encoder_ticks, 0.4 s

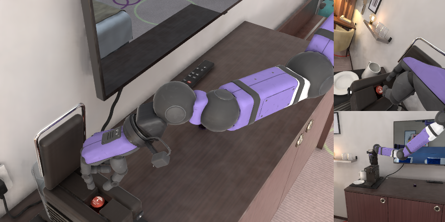R joints 18 44 60 35 -54 -4, 675 -328 1187, 19 -9 -98, 62 -76 19, 1, tips 16 31 120, 16 61 122, 6 34 80, -8 30 73, -18 31 65. Torso joints 518. Camera 953 51 1779, -60 -45 -66, -60 80 0
2258,2552,2734,2447,1430,2004,1,16,31,120,16,61,122,6,34,80,-8,30,73,-18,31,65,518

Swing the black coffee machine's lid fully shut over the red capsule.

2249,2427,2972,2420,1481,2120,13,15,25,122,15,70,123,7,36,87,-8,31,77,-18,33,70,518
